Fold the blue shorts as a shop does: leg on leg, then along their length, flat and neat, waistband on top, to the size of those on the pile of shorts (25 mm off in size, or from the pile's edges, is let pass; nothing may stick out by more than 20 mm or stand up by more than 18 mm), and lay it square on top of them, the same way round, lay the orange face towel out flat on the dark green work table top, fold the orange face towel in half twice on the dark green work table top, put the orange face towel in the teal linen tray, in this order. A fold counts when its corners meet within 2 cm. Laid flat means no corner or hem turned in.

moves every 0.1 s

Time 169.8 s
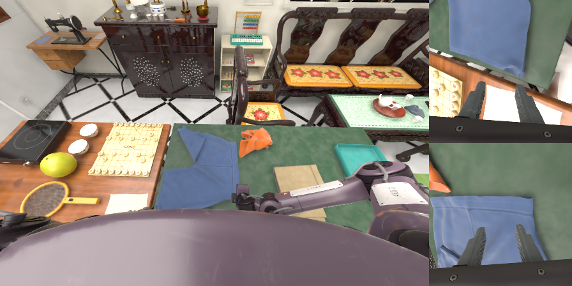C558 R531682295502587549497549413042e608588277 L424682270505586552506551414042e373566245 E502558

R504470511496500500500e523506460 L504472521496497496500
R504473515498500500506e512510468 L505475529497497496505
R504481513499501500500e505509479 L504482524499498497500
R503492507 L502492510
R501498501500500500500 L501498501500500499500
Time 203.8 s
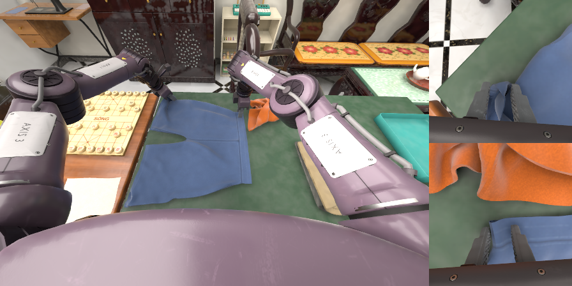C558 R534640383500600499503499400029e547554309 L445634409527588538560516422029e418551308 E502558

R501500496501500500493 L501499498500500500494
hold
R502501497
hold
R501501496500500500494 L501499498500500500493
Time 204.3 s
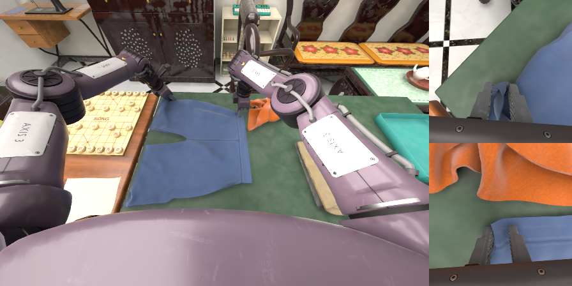C558 R534640383500600500503500400023e547554309 L445634409527588538560516422023e417551308 E502558

hold
L501499499
hold
R502501497501500501494 L501499498501500501495
hold
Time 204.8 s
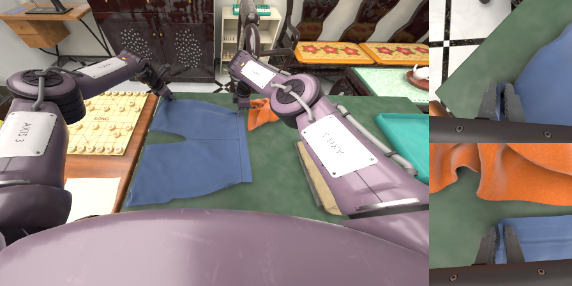C558 R534640383500600500503500400012e547554309 L445634409526588539560516422011e417551308 E502558

R502501496500500500500 L501498499500500500500
hold
R501501496500500500496 L500499498500500500497
L500499498500500500497
R502501496 L501499498
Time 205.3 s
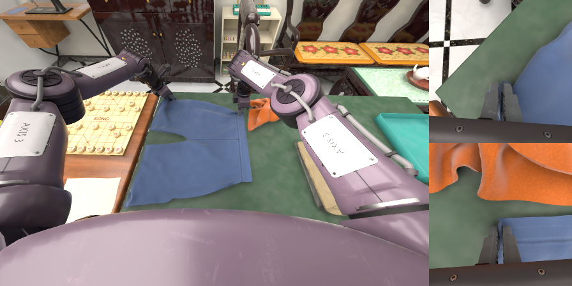C558 R534640383500600500503500400006e547554309 L445634409526588539560516422006e417551308 E502558

hold
L501499498
L501499498500499500495
L501499498
hold
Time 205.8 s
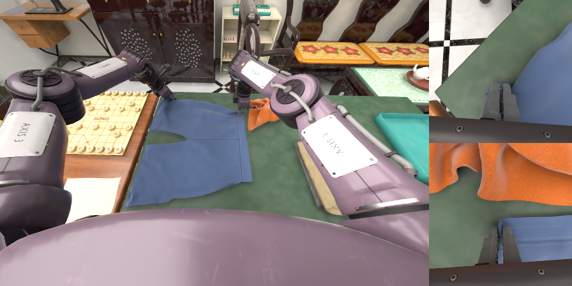C558 R534640383500600500503500400006e547554309 L445634409526588539561516422002e417551308 E502558

hold
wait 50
R502499496501500500500e505497501 L498497500502501500500
R502498495502500500500 L495494503503501500500
R502496495503501500500 L492492507505501500500
R501492496503501500495 L491491509506501500500
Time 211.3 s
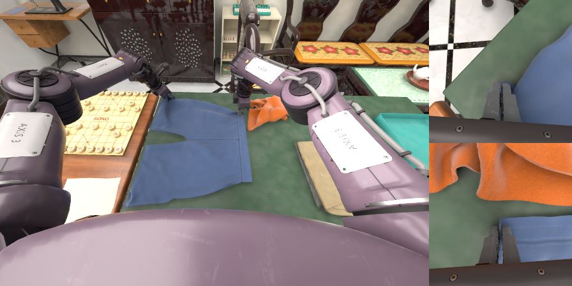C558 R534639383500600502503502400005e553550309 L443632411527587542560519422002e416551307 E502558

R501489496503500499500 L489491509507501500500
R501489496504500499500 L489490508507502500500
R501490497504500500500 L488490508507502499500
R501491497503500500500 L490490509507501499500
R501492497503500500500 L491493507505501500500
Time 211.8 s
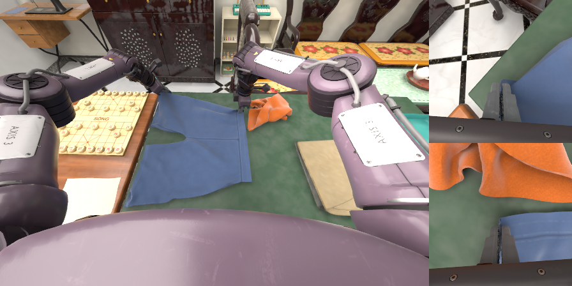C558 R534635383501600508503508400003e562544309 L437628416529581551558527423002e412551306 E502558

R501495497 L493494504504501500500
R501497498 L497496501
hold
R501499498
hold
hold
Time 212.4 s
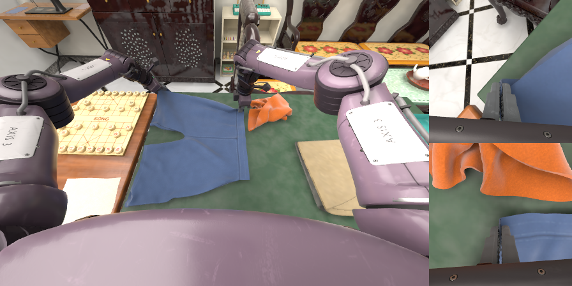C558 R534633382501599510503510401003e564543309 L434627418530579554557530424002e411551305 E502558

hold
R501499497
hold
R502499497
hold
hold
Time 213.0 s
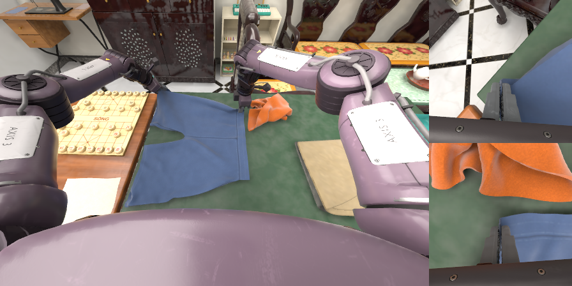C558 R534633382501599510503510401003e565543309 L434627418530579554557530424002e411551305 E502558

R501499498
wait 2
L501498497
R502496495501500500500 L500495493501501500500
R502493493 L500490488501503498500e490493494
R501489489501501500500 L500485482501505496500
R501487486 L499483478501506495500
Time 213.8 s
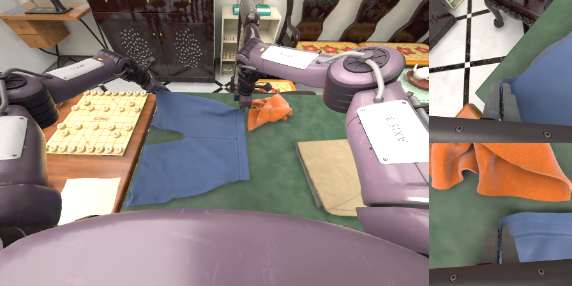C558 R534631380501599511503511401003e569541308 L434624415533578554556530423002e405548301 E502558

R502487486 L500482476501506495500
R501488487500501501500 L501481475500507495500
R501488487501501501500 L501481476500507494500
R501488486 L499481477501507494500
R501487486501501500500 L499482476501507494500
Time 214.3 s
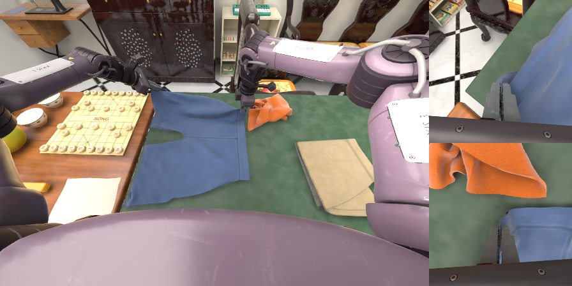C558 R534624373501599513501513401003e577536306 L434614402548572550548526416002e392545291 E502558

R501487486 L498482476500507495500
R501488486e506490496 L499482475500507495500
R501488486501500500500 L500481475501507494500
R501488486501501500500 L499482475501507494500
R500487486 L499483476500507494500
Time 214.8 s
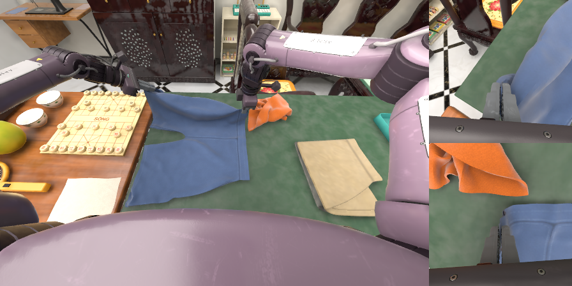C558 R534617366501599514500514401003e583531303 L433605389561565544540522411002e384544281 E502558

R500488486e505489495 L500483475499507494500
R500488485501501501500e504485493 L501483473498507494500
R501488485 L500482473498508494500e495496490
R501487484 L500483474498508494500
R500487485500501500500e503488494 L500483475497508494500
